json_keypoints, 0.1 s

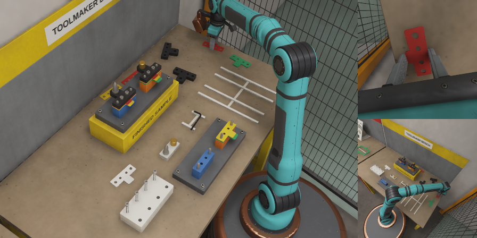R 568 -494 12, 0 0 -100, -1 100 0, 41. Camera 147 1043 1292, 22 -62 -76, -91 -41 7
{"arm": {"points": [568.8, -493.9, 132.4, 568.5, -524.2, 12.3, 568.1, -463.3, 12.4]}}

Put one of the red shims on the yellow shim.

{"arm": {"points": [569.7, -493.8, 139.8, 569.4, -519.1, 19.7, 569.1, -468.2, 19.8]}}
